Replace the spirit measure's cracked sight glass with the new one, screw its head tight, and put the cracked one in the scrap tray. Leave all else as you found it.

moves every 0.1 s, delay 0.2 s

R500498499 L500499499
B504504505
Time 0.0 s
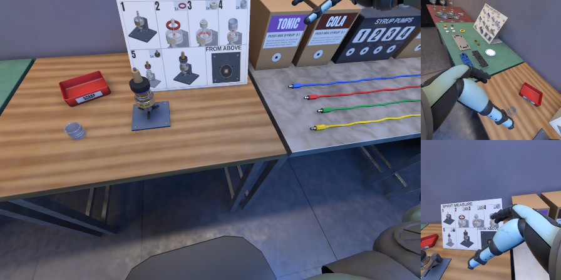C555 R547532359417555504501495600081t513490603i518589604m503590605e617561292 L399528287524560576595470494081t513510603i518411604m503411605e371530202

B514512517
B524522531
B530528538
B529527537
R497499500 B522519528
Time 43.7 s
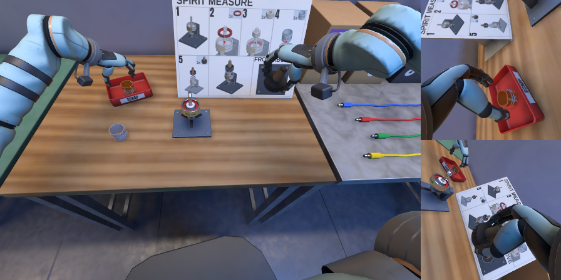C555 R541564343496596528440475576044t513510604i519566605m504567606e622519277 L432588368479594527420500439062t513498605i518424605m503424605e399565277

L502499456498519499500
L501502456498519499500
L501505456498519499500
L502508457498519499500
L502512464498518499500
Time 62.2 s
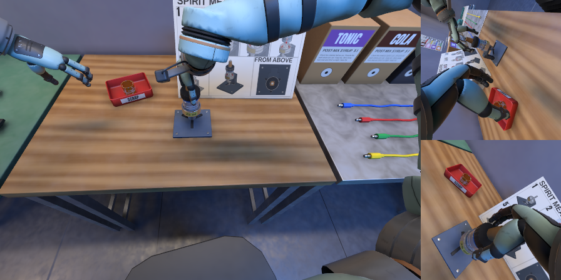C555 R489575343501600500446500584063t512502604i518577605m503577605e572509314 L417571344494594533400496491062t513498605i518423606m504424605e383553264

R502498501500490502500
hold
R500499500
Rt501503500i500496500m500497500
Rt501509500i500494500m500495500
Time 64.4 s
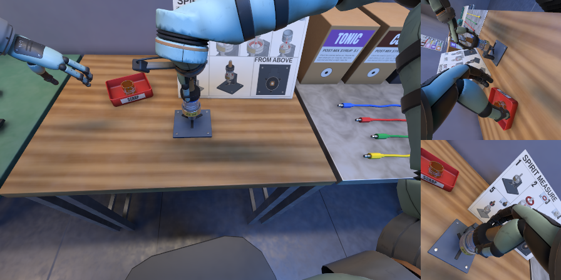C555 R489575344499600499526501596046t513510605i518568605m503569605e550504313 L417571343493594533400496491062t513498605i518423606m504424605e383553263

R501499498500557499500t501518497i499486498m501492499
R501499498500557499500t501519497i499485498
R501500497500557500500t501518497e470523501
R501500497500557500500i499486498
R501500497500557500500t501516498i499487499
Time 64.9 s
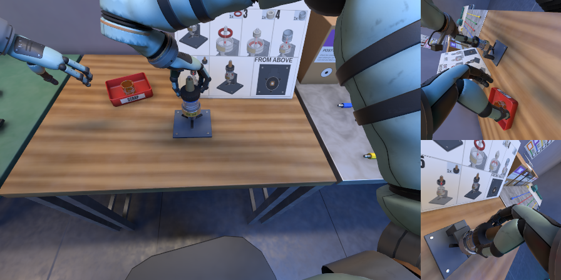C555 R489575344500600500598500521045t513511604i518568605m504569605e530510311 L417571343493594533400496491062t513498605i518423606m504424605e383553263

R501500497500557500500t500515498i499488499
R500500497500557501500t500514498
R500500497500557501500t499514498i498487498m500493499
R500501497499557500500i498486498m500492499
R500501497499557500500t498515498e542529520
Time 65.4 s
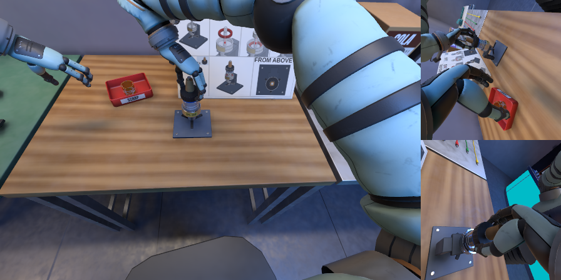C555 R490575344500600500564500423045t515511605i519569606m504569605e528522315 L417571343493594533400496491062t513498605i518423606m504424605e383553263

R500501497500557500500
R500501498500557501500
R500500498500558501500
R500500498500558501500
R499500499500558501500t498517498i499489499m500495499
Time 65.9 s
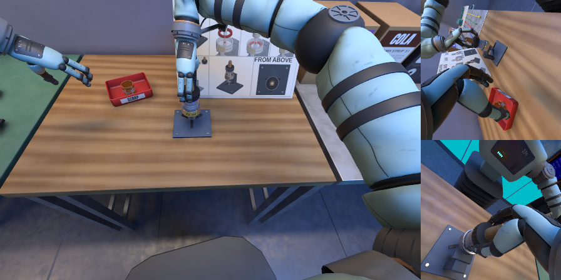C555 R490575343502600500462501407045t515509605i518567605m504567605e556536324 L417570343493594533400496491062t513498605i518423606m504424605e383553264

R499500499499554502500
R500500499499533502500
R500500499500511502500
R499500500500502501500
hold
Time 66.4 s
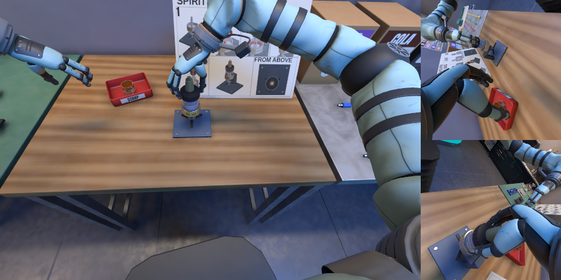C555 R489575343501600499406500467045t512509605i518566606m503567605e574544322 L417570344493594533400496491062t513498605i518423606m504424605e382553264

Rt501513499i500493499m500497500
Rt500504500i500498500m500499500
Rt500499500i500501500m500501500
R500500499500498500500m500501500
R501500499500493500500t499499500i500502500m500502500
R501499500500474500500t499498500i500503500m500503500
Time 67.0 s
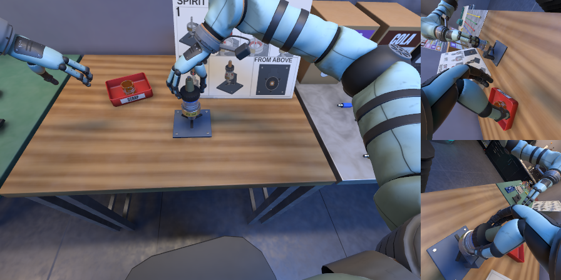C555 R489575343500600499406500466049t512507605i518567606m504568605e574544322 L417571344493594533400496491062t513498605i518423606m504424605e383553264

R501499500501454500500t500495500i500508500m500506500
R501499499500445500500i500509500m500507500
R500498499500443500500t501497500i500506500
R500497499500443501500
R501497498500443500500
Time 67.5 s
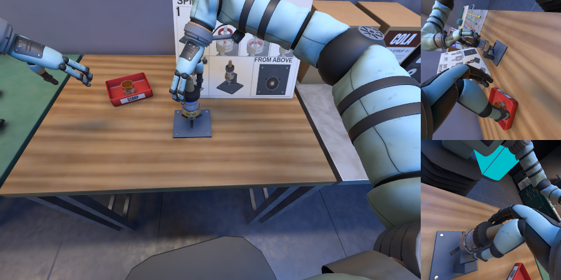C555 R490576343500600499460499408062t512502605i518577606m503576605e554535323 L417571343493594533400496491062t513498605i518423606m504424605e383553263

R501497498501444500500
R500497499501444500500
R500498499501443500500
R501498499501443500500
R502498499501443499500
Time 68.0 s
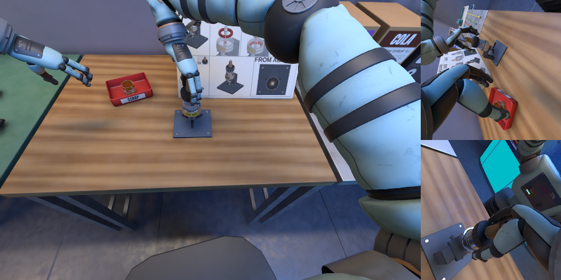C555 R489575344499600498562499422063t512502605i518577606m503576605e528522315 L417571343494594533400496491062t513498605i518423606m504424605e383553263

R503498499501443500500
R502498499501443500500
R501498499501444500500e518483500
R500498499500445501500
R500498499500445501500
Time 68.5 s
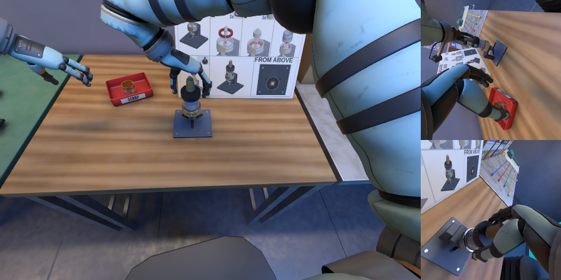C555 R489575344501600499598500519063t512502605i518577606m503576605e531510311 L417571343494594533400496491062t513498605i518423606m504424605e383553264

R501499498500444501500
R501498498500444501500
R501498498500445501500e546500506
R501499498500445501500
R502499498499445501500
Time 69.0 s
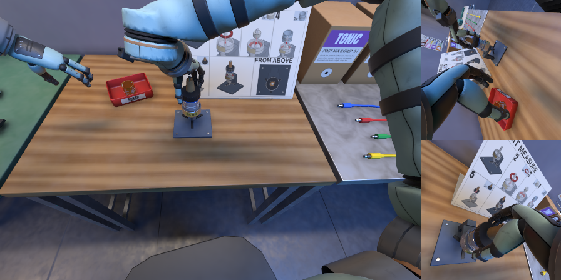C555 R489575344501600499528501596063t512502605i518577606m503576605e552504313 L417571344494594533400496491062t513498605i518423606m504424605e383553264

R502499499499445501500
R503499499499445501500
R503499500499449502500
R502498501500469502500
R501498501500490502500
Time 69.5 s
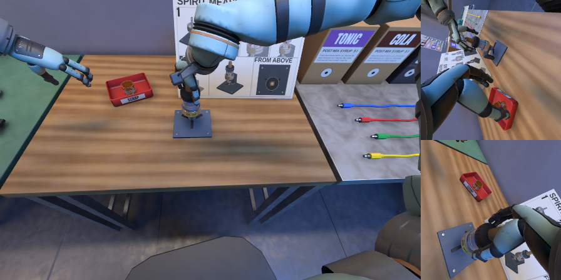C555 R489575343501600499431501572063t512502605i518577606m503576605e576512315 L417571344494594533400496491062t513498605i518423606m504424605e383553264

hold
hold
Rt500502500i500499500m500497500
Rt500507500i500493500m500492500
Rt500510500i500490500m500495500
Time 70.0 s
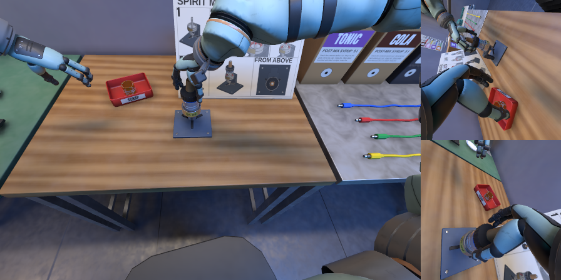C555 R489575343500600500425500566062t512502605i518577606m503576605e578513315 L417571344494594533400496491062t513498605i518423606m504424605e383553264

Rt500504500m500495500
R501499499t500503500i500497500m500496500
Rt500505500i499498500m500498500
Rt501517498i499490499m500495499
Rt502529494i499483497m500491498
R501499499500504500500t503531493i500481496m500490498
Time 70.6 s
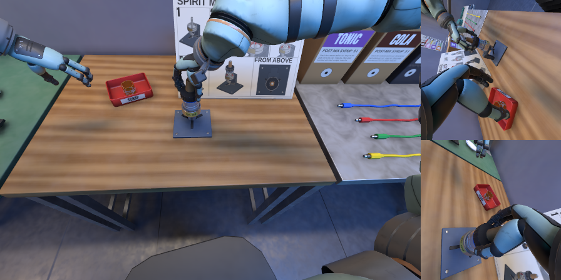C555 R489575343500600499425500566047t512509605i518568606m504569605e578513315 L417571344493594533400496491062t513498605i518423606m504424605e383553264

R500499499499524499500t502531492i500480495m500488497
R500499500499545499500t502526494i499483496m500489498
R500499500500555499500t501521496i499486497m500491498
R500499499501557499500t501516498i499489499m500493499
R501499499501558499500t500511498i499492499m501494499
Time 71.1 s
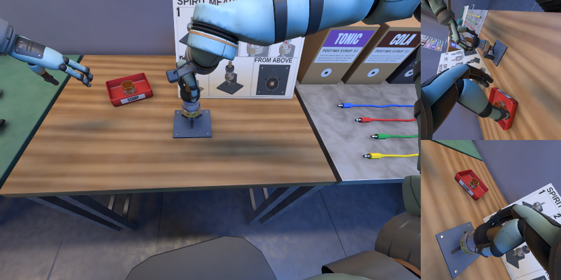C555 R489576343500600498472502596044t513511605i518567605m503569605e567508315 L417571344493594533400496491062t513498605i518423606m504424605e383553264

R502499499501558499500t500508499i499494499m501495499
R502499499500557499500t500506500i499495500m500495500
R502499498500557499500t500509499i499492499m500494499
R502499498500557499500t500514498i499489499m500492499
R502499497500557499500t500520496i499485497m500490498
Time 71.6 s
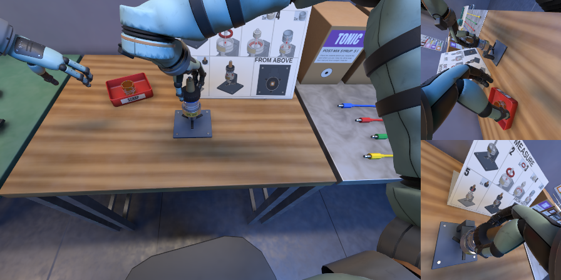C555 R489576344500600499573501569046t513510605i518568605m504569605e541505312 L417571343493594533400496491062t513498605i518423606m504424605e383553263

R501499497500557499500t500521496
R501499497500557499500t499520497i499485498
R501499496500557500500t499518497i499486498
R501499496500557500500t499516498i499488499m500491499
R500499496500557500500t498514498i499489499m500492499e501528510
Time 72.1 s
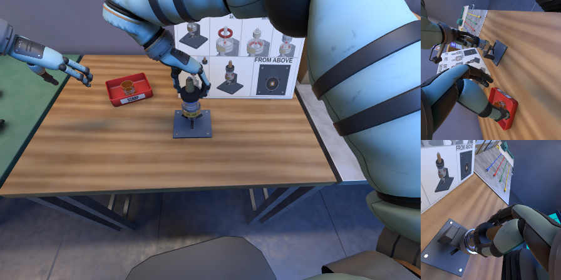C555 R490576344500600499594500467045t514511604i519568605m503569605e526515311 L417571343493594533400496491062t513498605i518423606m504424605e383553263

R500499496500557500500t498513498i499490499
R500500496500557500500t497512499i499488499
R500500496500557500500
R500500496499557500500t496512498
R499500497499557501500t496515498m500493499
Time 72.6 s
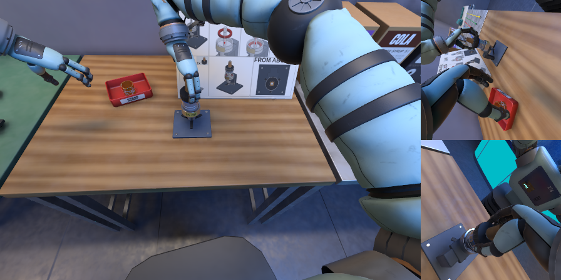C555 R490576344501600500515500401045t515510605i519567606m504568605e538528320 L417571343493594533400496491062t513498605i518423606m504424605e382553263

R498500498500558501500t497517497
R499499499500558501500t497516498i498491499m500495499
R499499499500558501500
R498499499500554502500t498515498i499492498
R499498500499533502500t498514498
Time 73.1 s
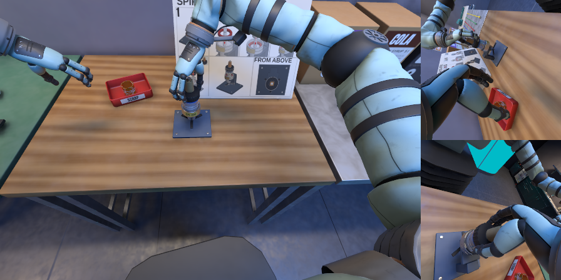C555 R490576343502600500419502441045t513509605i518566606m504568605e568541323 L417571344493594533400496491062t513498605i518423606m504424605e383554264

R500498500499511502500i499493499
Rt500516498i499492499
Rt500517498i499491499
Rt500513498i499493499m500495499
Rt500504500i500498500m500498500
Rt500499500i500501500m500501500
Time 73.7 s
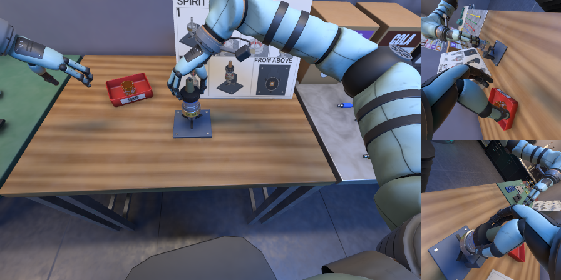C555 R490576343500600499405500467046t512509604i518566605m503568605e575544322 L417571344493594533400496491062t513498605i518423606m504424605e383553264

R500499500500498500500t500499500i500501500
R500499500500493500500t499498500i500502500m500502500
R501499500501474500500t499498500i500502500m500503500
R501499500501453500500t499495500i500507500m500506500
R501498500500445500500t500495500i499508500m500506500
R500498499500444500500i499506500
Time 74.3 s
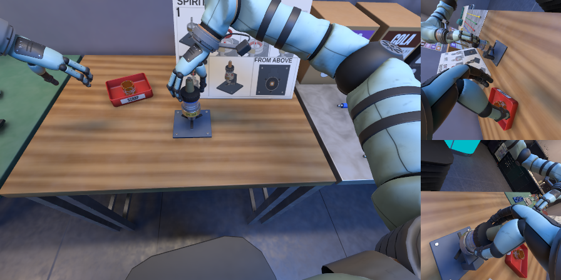C555 R490576343501600499425500433054t512505604i519571605m504572605e566541323 L417571344493594533400496491062t513498605i518423606m504424605e383553264

R500498498500443500500t501499500
R500497498500443500500m500501500
R500497499500444500500
R501497499501444500500
R501497499501443500500
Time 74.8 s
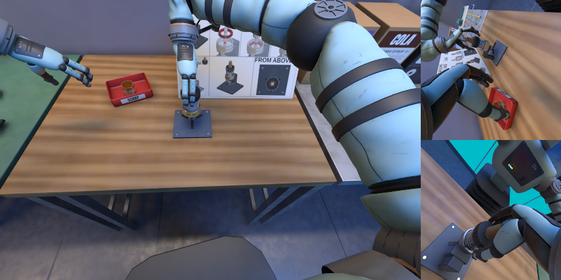C555 R490576344499600498523498403062t513502604i518576605m503576605e536527319 L417571343493594533400496491062t513498605i518423606m504424605e383553263

R501498499501443499500
R502498498501443499500
R502498498501443500500
R502499499501444500500
R501499499500444500500e518484500
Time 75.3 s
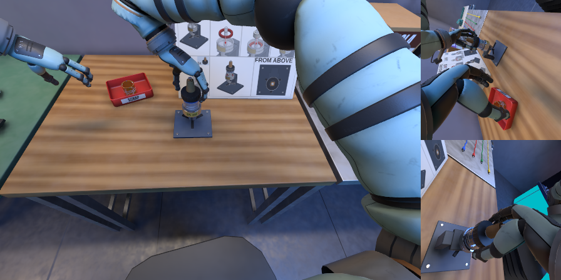C555 R490576344500600499597500476062t513502604i518576605m503576605e527514312 L417571344494594533400496491062t513498605i518423606m504424605e383553264

R500498499500444500500
R500498499500444501500
R501498498500445501500
R501498498500445501500
R501498498499445501500e547501507
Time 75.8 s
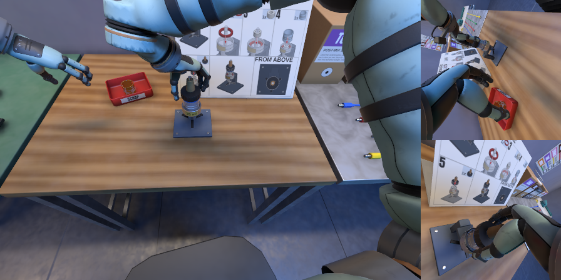C555 R489576344501600499567500575062t513502604i518576605m503576605e542504312 L417570343494594533400496491062t513498605i518423606m504424605e383553263

R501499498499445501500
R502499499500445501500
R502499499499444501500
R502499499499444501500
R503499500499449502500
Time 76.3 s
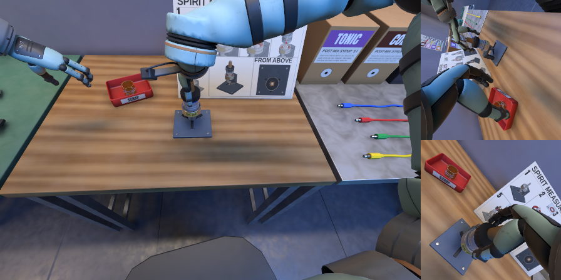C555 R489576343502600499465501594062t513502604i518576605m503576605e568508315 L417571344494594533400496491062t513498605i518423606m504424605e383553264

R503498500499469502500
R501498501500490502500
hold
hold
hold
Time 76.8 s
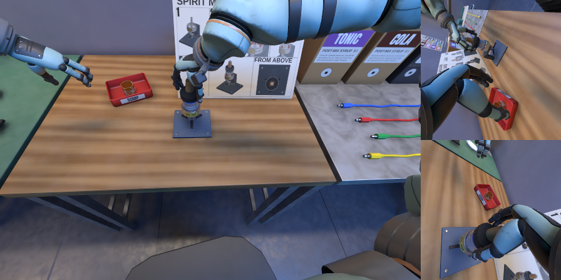C555 R489576343500600500424500565062t513502604i518576605m503576605e578513314 L417571344493594533400496491062t513498605i518423606m504424605e383553264

hold
Rt500505500i500495500m500495500
hold
R501499499t500505500i500495500m500495500
Rt500505500i500495500m500495500
Rt500505500i500495500m500495500
